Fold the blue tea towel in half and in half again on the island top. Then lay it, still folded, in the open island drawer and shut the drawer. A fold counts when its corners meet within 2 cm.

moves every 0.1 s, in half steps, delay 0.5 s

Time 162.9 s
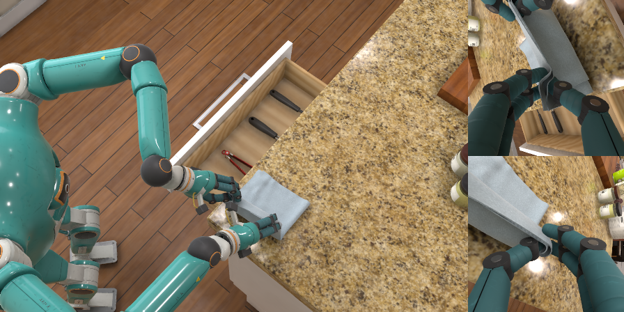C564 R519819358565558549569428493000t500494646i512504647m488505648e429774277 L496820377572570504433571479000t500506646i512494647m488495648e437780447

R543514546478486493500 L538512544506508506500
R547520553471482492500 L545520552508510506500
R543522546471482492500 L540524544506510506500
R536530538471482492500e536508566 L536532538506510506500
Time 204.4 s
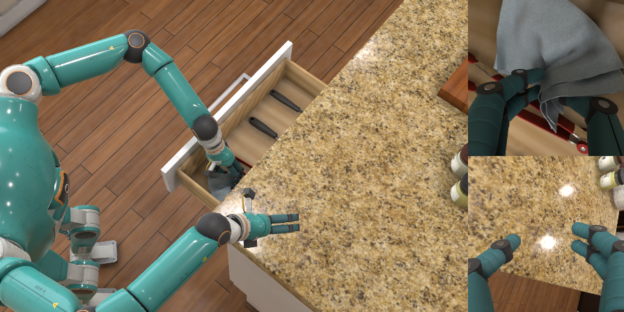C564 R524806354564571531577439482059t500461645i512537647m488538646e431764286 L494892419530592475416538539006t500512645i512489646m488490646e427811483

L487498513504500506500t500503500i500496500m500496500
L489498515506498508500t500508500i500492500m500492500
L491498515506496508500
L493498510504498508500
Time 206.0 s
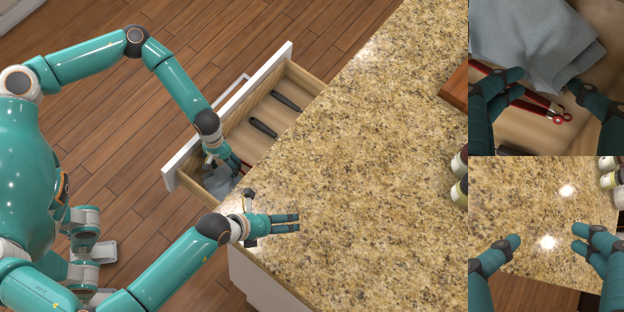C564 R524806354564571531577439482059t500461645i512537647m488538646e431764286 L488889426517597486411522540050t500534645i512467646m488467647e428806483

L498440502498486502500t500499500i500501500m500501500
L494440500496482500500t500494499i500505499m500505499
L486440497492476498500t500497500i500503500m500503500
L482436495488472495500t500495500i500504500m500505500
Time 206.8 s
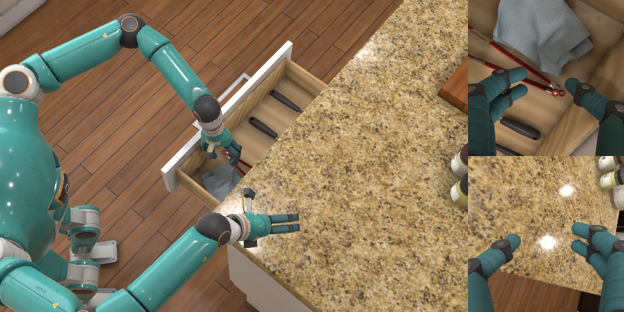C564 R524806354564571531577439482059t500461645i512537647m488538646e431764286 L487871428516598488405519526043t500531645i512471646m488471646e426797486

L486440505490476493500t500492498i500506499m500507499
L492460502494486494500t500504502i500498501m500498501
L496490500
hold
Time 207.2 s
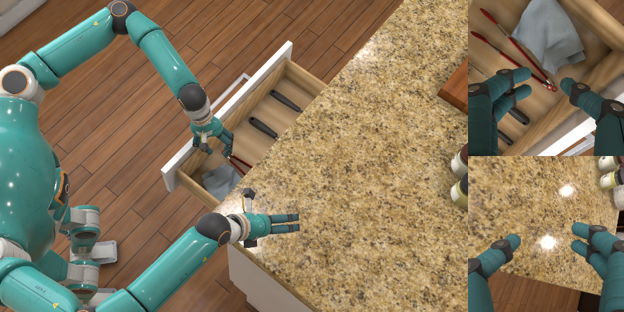C564 R524806354564571531577439482059t500461645i512537647m488538646e431764286 L483857427524596483403525503032t500525645i512475646m488475646e421790493

hold
L499512484490506509500t500495500i500503500m500504500
L500526466479512515500i500504500
L500536464477514517500t500494500m500505500
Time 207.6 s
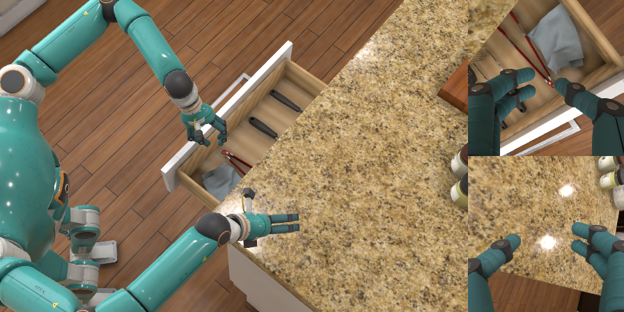C564 R523806354564571531577439482059t500461645i512537647m488538646e431764286 L481845428532593481406530486021t500519644i512480645m488481646e416784497

L498538466481516519500t500495500i500504500m500505500
L499538474485518521500t500495500i500504500m500504500
L499542480487518521500t500495500i500504500m500505500
L497546488489520521500t500495500i500504500m500505500
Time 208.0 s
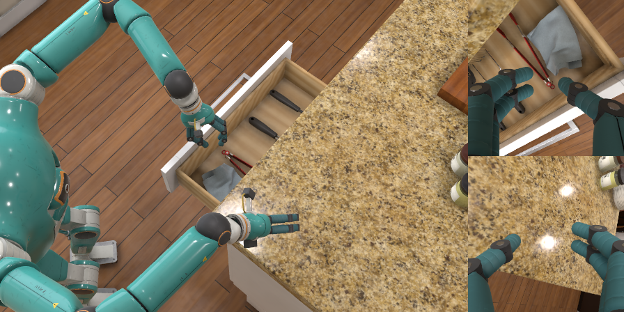C564 R523806354564571531577439482059t500461645i512537647m488538646e431764286 L481846427530593478405527486027t500522646i512478646m488478646e416785497

L496548494491522523500t500495500i500504500m500505500
L496552498493524522500t500495500i500504500m500505500
L496556498493524522500t500495500i500504500m500505500
L496558498495524522500t500496500i500504500m500505500
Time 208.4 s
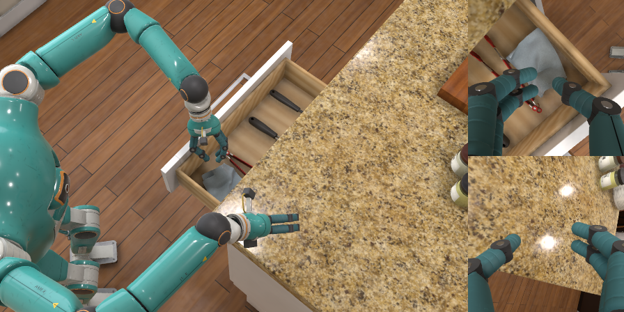C564 R524806354564571531577439482059t500461645i512537647m488538646e431764286 L480854419512592462401511495015t500515646i512482646m488484646e420793494

L496558498499522520500i500504500m500505500
L496554498499518516500i500504500
L494552500499512512500i500504500e516526461
L496548500500508508500i500504501e510522469
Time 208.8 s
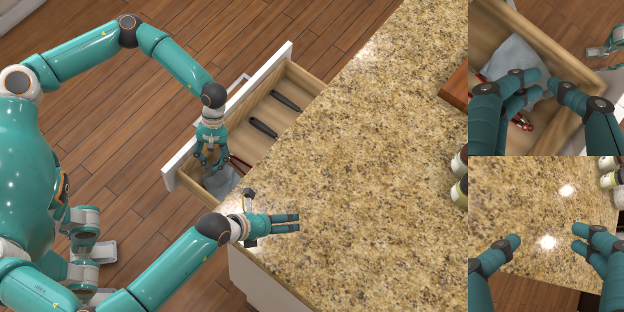C564 R524806354564571531577439482059t500461645i512537647m488538646e431764286 L478864417490589455401494512004t500509646i512487646m488490647e425803487

L496542498500506504500t500496498i500501499m500503498
L498526498500502502500t500491496i500505498m500507497
L500508500t500486493i500508495m500511495
Lt500489494i500507496m500510496
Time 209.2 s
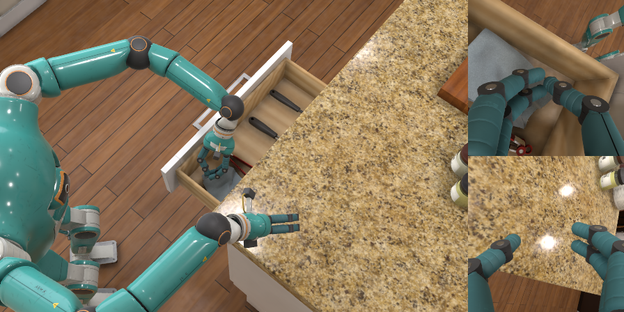C564 R524806354564571531577439482059t500461645i512537647m488538646e431764286 L477877417469584455406480528000t500506646i512491646m488495647e430812476

Lt500497499i500501500m500504499
Lt500499500i500499501m500502500
Lt500500499m500501499
Lt500500499i500499500m500501499
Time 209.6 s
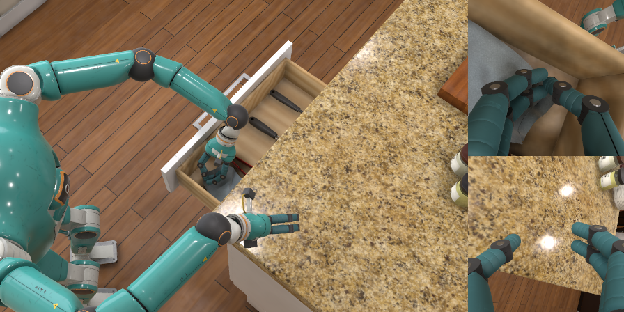C564 R524806354564571531577439482059t500461645i512537647m488538646e431764286 L476885416463582456409476532000t500504645i512494646m488496646e432817471

Li500500499
Lt500498499i500501499m500502499
L500508500
L498518500m500503499
L498526498
L500526496e496530492
L498526498e492538492
L496528500t500496499e490538493
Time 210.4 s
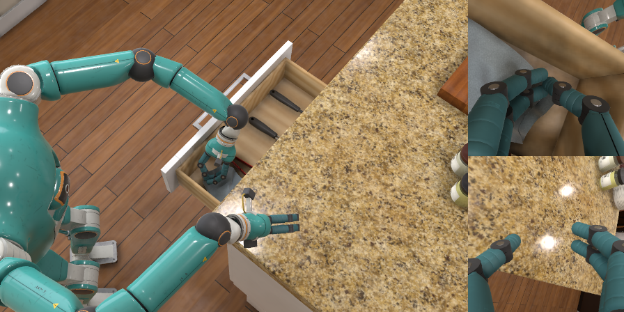C564 R524806354564571531577439482059t500461645i512537647m488538646e431764286 L476885416463582456408476532000t500504645i512494646m488496646e432817471

L498520498t500488495i500507497m500509496e494526494
Lt500481490i500513494m500515493
Lt500480488i500515493m500517491
L500500500m500516492
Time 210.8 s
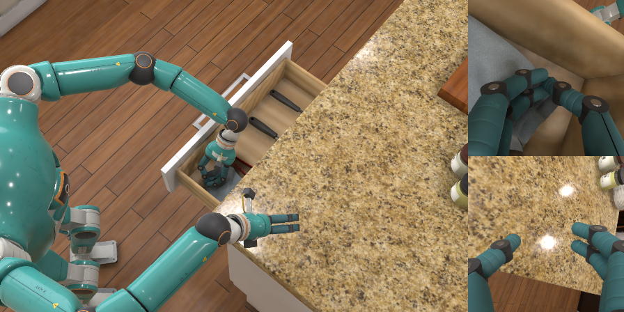C564 R524806354564571531577439482059t500461645i512537647m488538646e431764286 L475890416463582456408476532000t500504645i512494646m488496646e432821470

hold
hold
L500502500
L500504500
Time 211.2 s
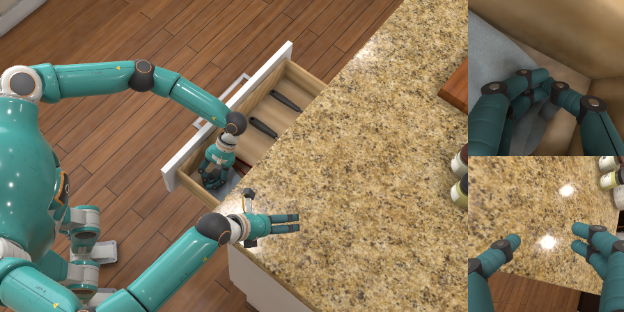C564 R524806354564571531577439482059t500461645i512537647m488538646e431764286 L475894416463582456408476532000t500501644i512495645m488497646e430826469

L500506500e496510496
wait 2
L498504500
L494504494
L489504491
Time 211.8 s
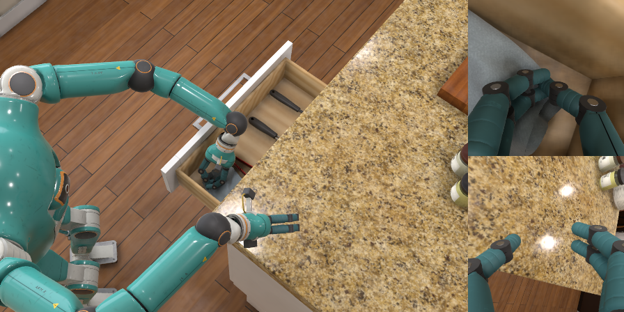C564 R524806354564571531577439482059t500461645i512537647m488538646e431764286 L475894416463582457408476532000t500500644i512497645m488498646e430826469

L487504487
L487504487
L487502487
L487502489
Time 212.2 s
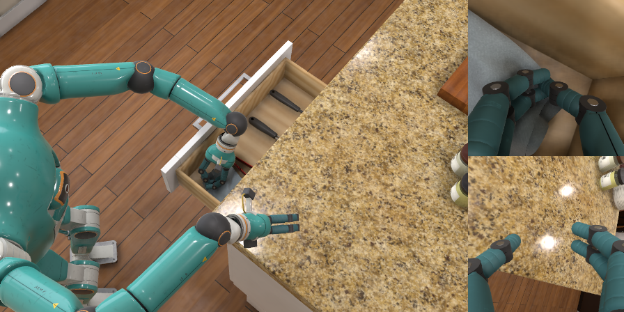C564 R524806354564571531577439482059t500461645i512537647m488538646e431764286 L475894416463582457408476532000t500500644i512497645m488498646e430827468

L492494492
L498484498
L502474500
L504468502
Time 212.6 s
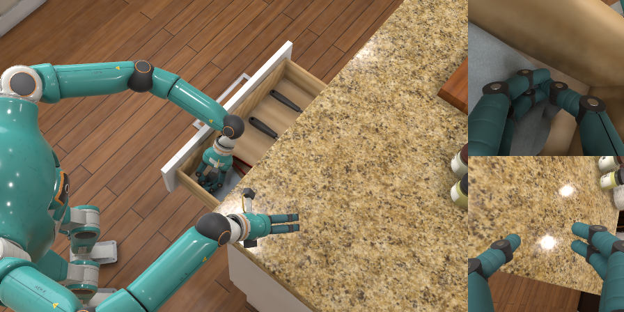C564 R524806354564571531577439482059t500461645i512537647m488538646e431764286 L473894413463582457408476532000t500500644i512497645m488499645e429828470

L506460502500498498500
L508454504500496498500
L510450505500492496500t500491495i500507497m500509496
L512448505500488494500
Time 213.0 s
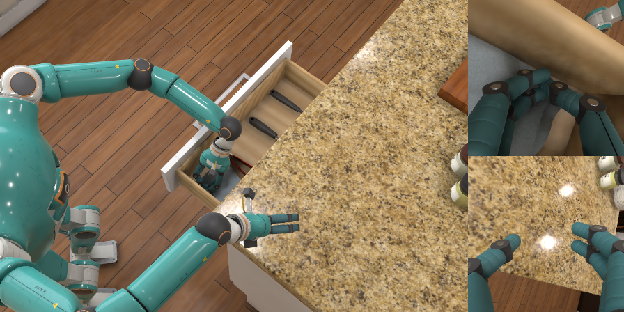C564 R524806354564571531577439482059t500461645i512537647m488538646e431764286 L471893412463582457408476532000t500500644i512497645m488498646e429827471

L512448505502486492500t500497497i500502498m500503497
L510450503501486490500t500509500i500492501m500492500
L508452504501482488500t500516501i500486502m500487501
L508452506503478486500t500517502i500486502m500485501
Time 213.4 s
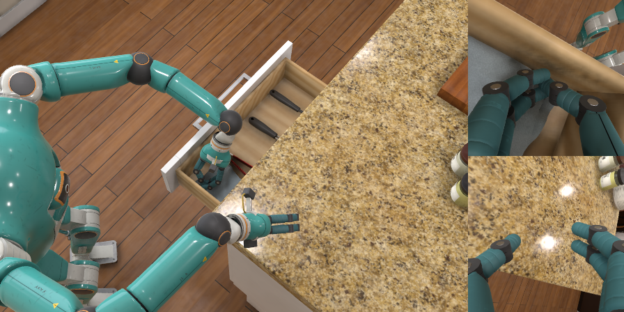C564 R524806354564571531577439482059t500461645i512537647m488538646e431764286 L472884412465583456408477530000t500500644i512497645m488498646e429823474

L508452506505476482500i500491501m500489501
L508454502505478482500
L504472500503486490500i500499500
L502490500t500499500m500499500
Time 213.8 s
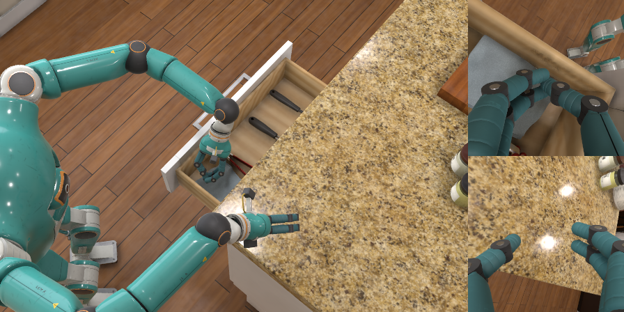C564 R524806354564571531577439482059t500461645i512537647m488538646e431764286 L475873413474585454404482521000t500503643i512495645m488496645e428817480

Lt500499500m500501500
L500500500500500500500m500501500
hold
hold
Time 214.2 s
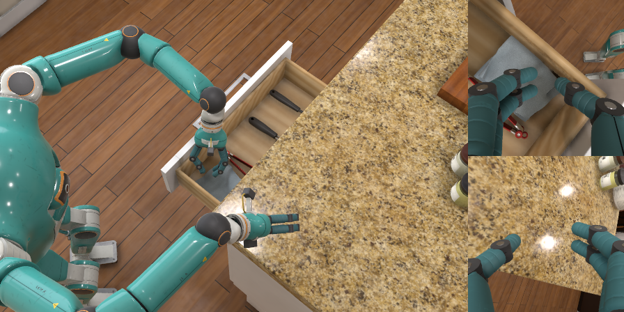C564 R524806354564571531577439482059t500461645i512537647m488538646e431764286 L478863414494589455400495504020t500519645i512482647m488482647e424811488

L509482520503494486500t500496500i500505500m500504500
L516464541509490473500t500495500m500505500
L519456553510488469500t500495500i500505500m500505500
L521458555510490471500t500495500i500506500m500505500
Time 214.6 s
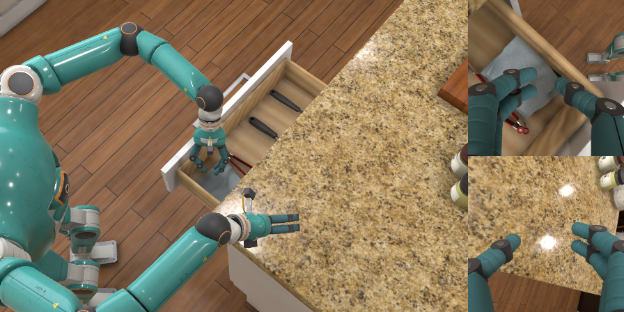C564 R524806354564571531577439482059t500461645i512537647m488538646e431764286 L478862414496589455400496501020t500519645i512482647m488482647e424810489

L523460559510492471500t500495500i500506500m500505500
L524462567510492471500t500495500i500506500m500505500e462466538
L524466575510492469500t500495500i500506500m500506500
L522470571508494469500t500495500i500505500m500506500
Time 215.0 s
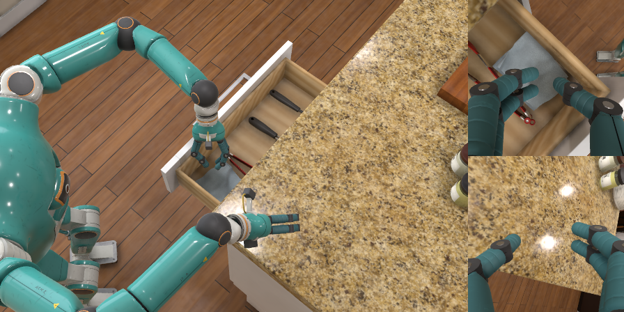C564 R524806354564571531577439482059t500461645i512537647m488538646e431764286 L480858419507591458400506497014t500516645i512485647m488485647e421807493

L513482545505496482500t500495498i500505498m500505498
L505492516502498494500t500488494i500511495m500510495
Lt500481489i500516492m500515492
L500502498t500487493i500511495m500510495
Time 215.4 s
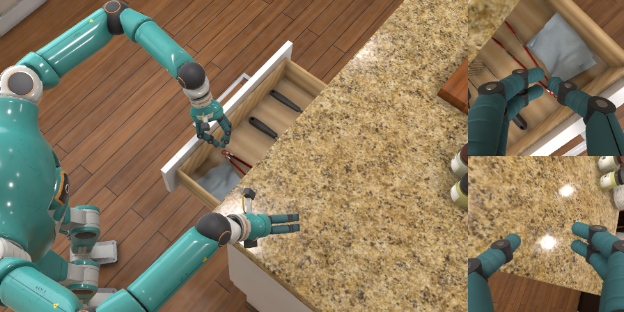C564 R524806354564571531577439482059t500461645i512537647m488538646e431764286 L486849432529590467404528492002t500510645i512491647m488490647e413800501

Lt500495498i500505498m500504499 E502502
Lt500500501i500500501m500500501 E519515
L500500500t500501500 E545536
Lm500501500 E569555
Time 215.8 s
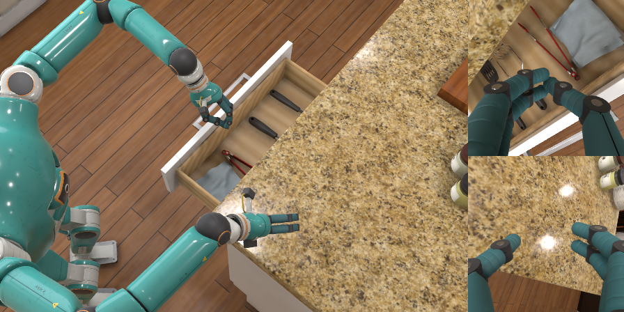C564 R524806354564571531577439482059t500461645i512537647m488538646e431764286 L489845442543586472410542490000t500505644i512496646m488496646e407797507

Li500501499m500501499 E574559
E557545
Lt500498499i500501499
Lt500497500m500501500
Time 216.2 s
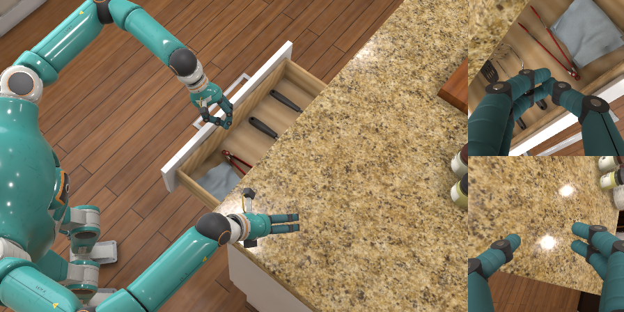C564 R524806354564571531577439482059t500461645i512537647m488538646e431764286 L489845442543586472410542490000t500504645i512497647m488496646e407798507

hold
hold
Lt500499499
Lt500499500
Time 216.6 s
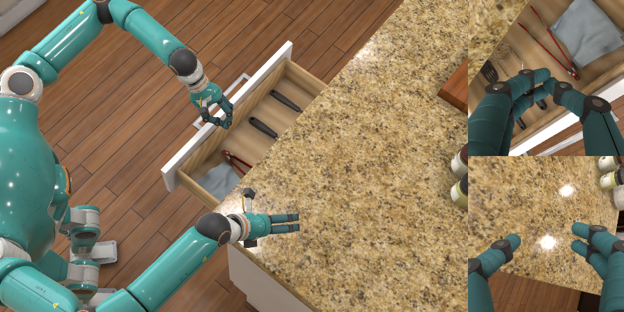C564 R524806354564571531577439482059t500461645i512537647m488538646e431764286 L489845442543586472410542490000t500505644i512497646m488497646e407798507

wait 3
Li500501500
hold
hold
Lt500499500
Lm500501500
hold
Lt500500499
Li500501500
hold
L488500517505500497500t500499500i500501499
L464502550511498493500t500498500m500501499
L448502574511498491500i500501499
L446504580511498491500
L453506578509498490500
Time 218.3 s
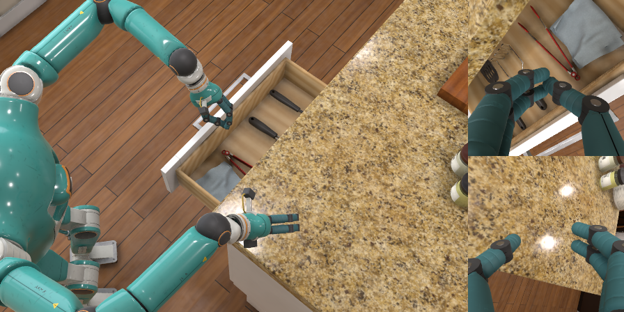C564 R524806354564571531577439482059t500461645i512537647m488538646e431764286 L489845442543586472410542490000t500505645i512496647m488496647e407798507

L462506576505498491500
L467514582499500489500
L471528589496500484500
L473542588494500479500
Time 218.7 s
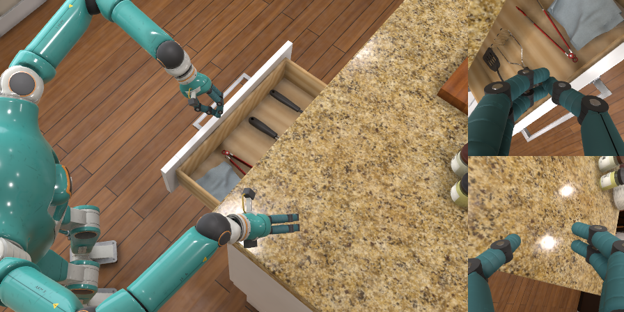C564 R524806354564571531577439482059t500461645i512537647m488538646e431764286 L481845454548585478412548493000t500504645i512496647m488496647e398795512

L480554571491500476500
L489560549492498479500
L496554522493498483500
L499548502494500486500
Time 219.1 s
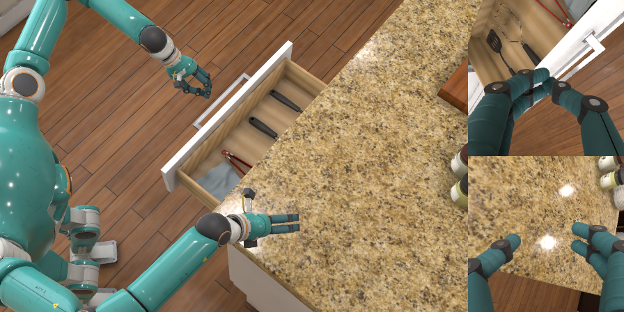C564 R524806354564571531577439482059t500461645i512537647m488538646e431764286 L473848472555581481417555493000t500504645i512496647m488496647e379788519

L499548496495502488500
L499550496495502488500
L501552496495500488500
L504556495495500488500
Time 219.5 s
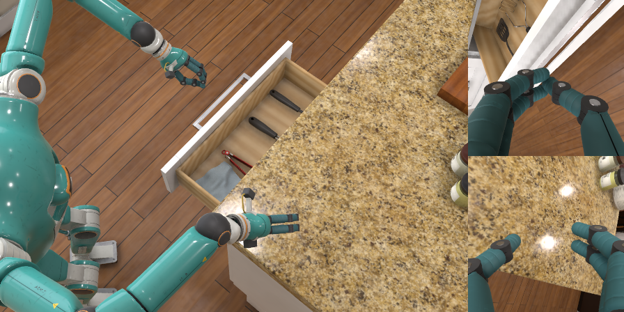C564 R524806354564571531577439482059t500461645i512537647m488538646e431764286 L469859485567570477427567490000t500504645i512496647m488496647e367783521

L512540493497498489500
L521518487
L530502478501500498500e518528497
L534500471e525528495
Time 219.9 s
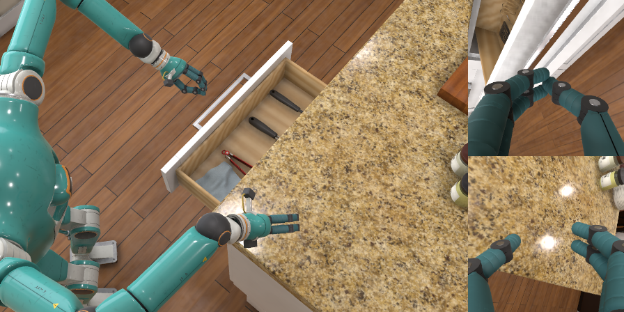C564 R524806354564571531577439482059t500461645i512537647m488538646e431764286 L470870485574562474433574488000t500504645i512496647m488496647e368790522

L540500466e530536492
L546500464e537540488
L556496452
L562496446
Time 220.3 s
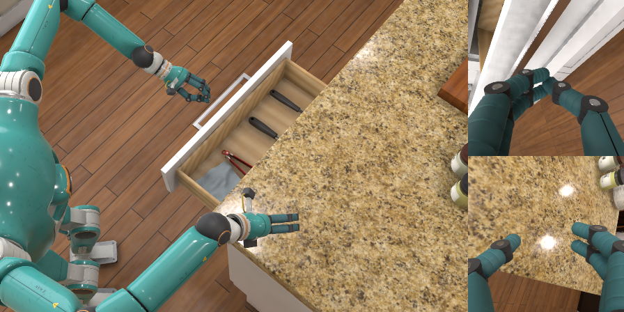C564 R524806354564571531577439482059t500461645i512537647m488538646e431764286 L473876482578557473438577486000t500504645i512496647m488496647e368805523

L567496443
L570496442t500499499i500498501
L572496440
L572496440
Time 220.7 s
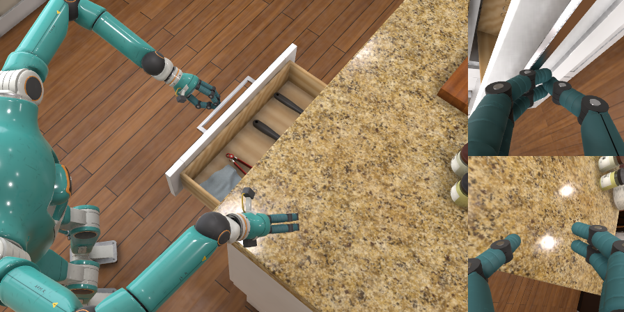C564 R523806354564571531577439482059t500461645i512537647m488538646e431764286 L482877475577558473438577486000t500505646i512498645m488496647e374812521

L569496444t500498499i500498501m500502500
L566494447
L561496452501500498500m500502499
L555496456t500499499i500497501m500501499
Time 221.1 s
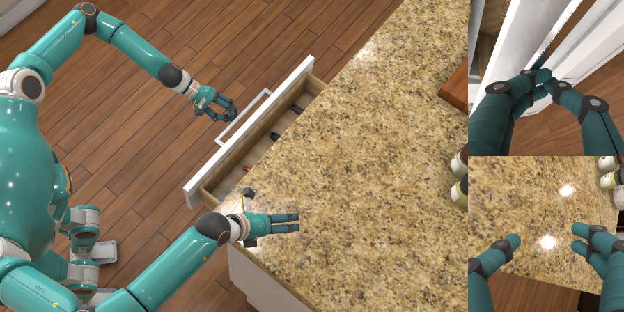C564 R523806354564571531577439482059t500461645i512537647m488538646e431764286 L496877464577558473437577486000t500505646i512499645m488496646e387820515

L546496464
L536496471t500498499
L530496478i500498501m500502500
L527496479
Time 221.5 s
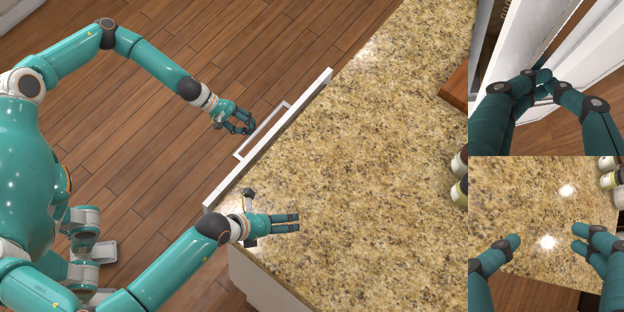C564 R524806354564571531577439482059t500461645i512537647m488538646e431764286 L510877452577558473437577486000t500506645i512499645m488497647e401826506

L525496480m500502499
L522496482t500498499i500497501m500501499
L517498486
L514498490
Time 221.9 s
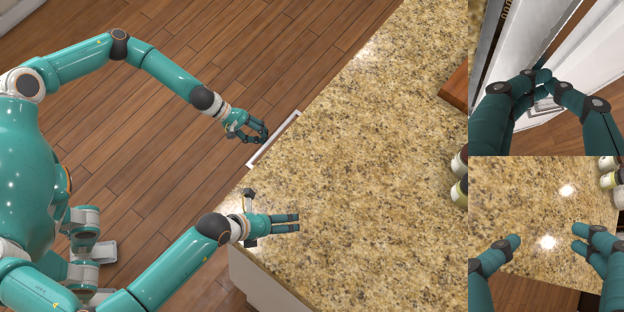C564 R524806354564571531577439482059t500461645i512537647m488538646e431764286 L518877445577558473438577486000t500506645i512499645m488497646e410829498

L507498496t500498499
L502498499
hold
hold
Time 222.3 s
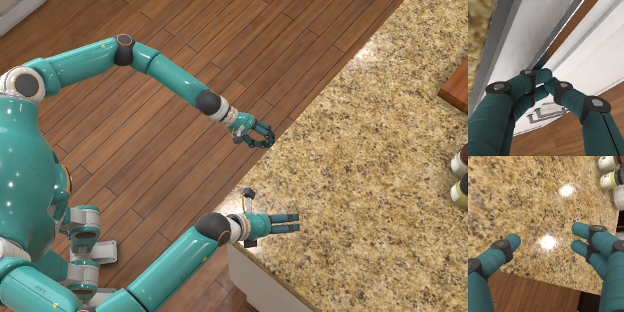C564 R524806354564571531577439482059t500461645i512537647m488538646e431764286 L523877441577558473438577486000t500506645i512498645m488497646e414829493

L505498497
L508498494
hold
Li500496502
Lt500498499
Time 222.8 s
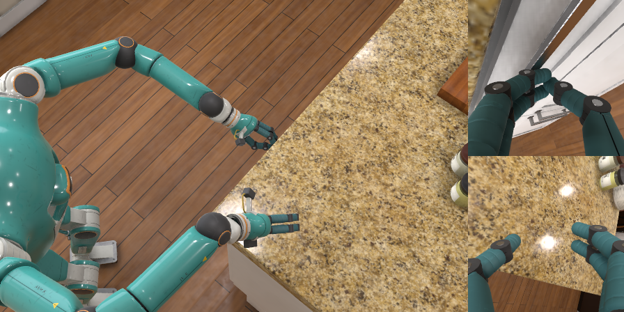C564 R524806354564571531577439482059t500461645i512537647m488538646e431764286 L525877440577558473438577486000t500506645i512498645m488497646e416829491

hold
L499500496t500499499
L481496509t500504500i500490502m500496500
L458490523t500514501i500482503m500487501
L443484535t500519501i500478502m500482501
L438484533t500505500i500494500m500494500
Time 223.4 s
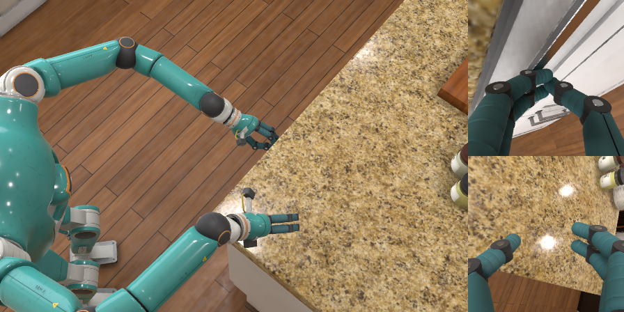C564 R524806354564571531577439482059t500461645i512537647m488538646e431764286 L525877440577558473438577486000t500506645i512499644m488497646e416829491

L438476531t500506500i500493500m500492500
L437470529t500511500i500489500m500487500
L433460528t500520500i500480500m500478500
L429454527t500525500i500475500m500475500
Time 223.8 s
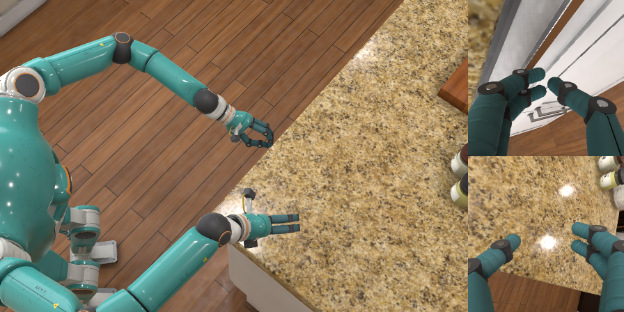C564 R524806354564571531577439482059t500461645i512537647m488538646e431764286 L519875443578557473438577486008t500514645i512487647m488490646e412829495

L429446527t500520500i500480500m500479500
L432444523i500488499
L457464512
Lt500501499
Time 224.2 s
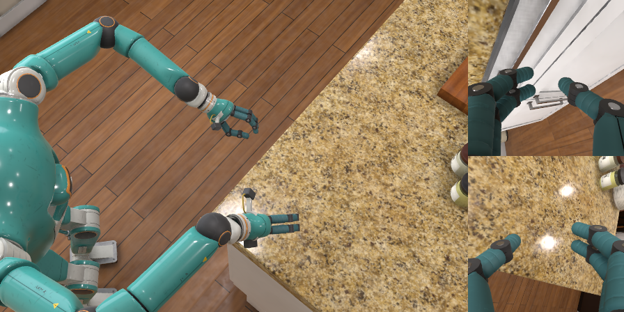C564 R524806354564571531577439482059t500461645i512537647m488538646e431764286 L505869450578557473438577486033t500527646i512475647m488477647e401825506

L502500501
hold
hold
Lt500500501
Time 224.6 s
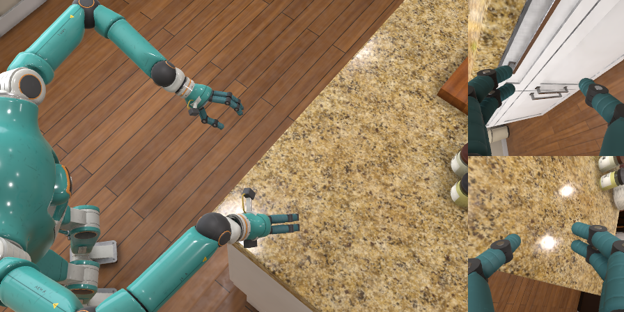C564 R524806354564571531577439482059t500461645i512537647m488538646e431764286 L491857455578557474438578486078t500549646i512453647m488454647e389814516

hold
hold
hold
hold
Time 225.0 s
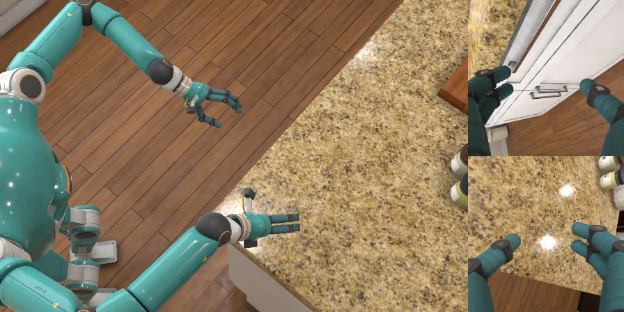C564 R524806354564571531577439482059t500461645i512537647m488538646e431764286 L490857455578557473438577486080t500549645i512452647m488453647e387812517

hold
hold
hold
hold
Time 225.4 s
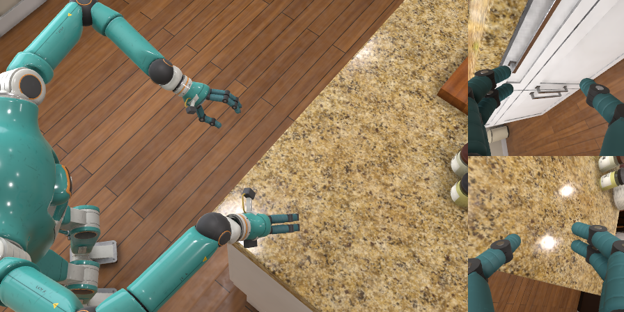C564 R524806354564571531577439482059t500461645i512537647m488538646e431764286 L490857455578557473438577486080t500549646i512452647m488453647e387812517

hold
hold
hold
hold
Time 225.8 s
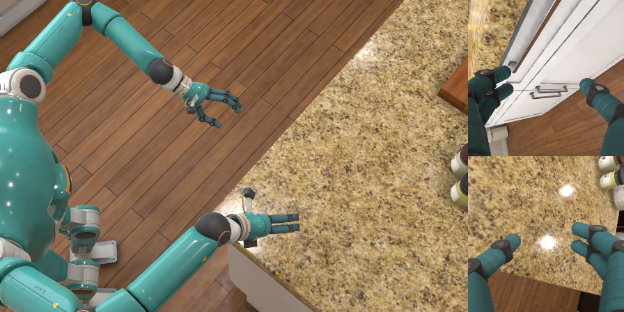C564 R524806354564571531577439482059t500461645i512537647m488538646e431764286 L490857455578557473438577486080t500549646i512452647m488453647e387812517

done
